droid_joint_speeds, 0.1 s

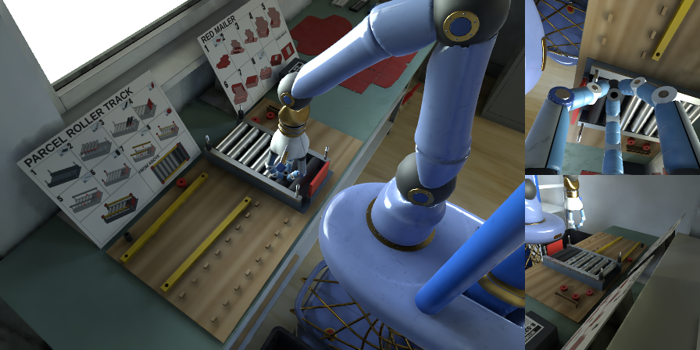R joints -9 4 -3 136 6 40 13, 350 49 175, -1 6 -100, 98 -20 -3, 13, tips 0 -13 146, 14 8 146, -12 8 146. Torso joints 520. Base. Camera 78 549 900, 35 -50 -79, -82 -57 0

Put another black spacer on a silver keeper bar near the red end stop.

[0.13, -0.08, -0.08, 0.27, 0.00, -0.16, -0.50, 1.00, 0.000, 0.000, 0.000, 0.000, 0.000, 0.000, 0.000, 0.000, 0.000, 0.000, 0.000, 0.000, 0.00]
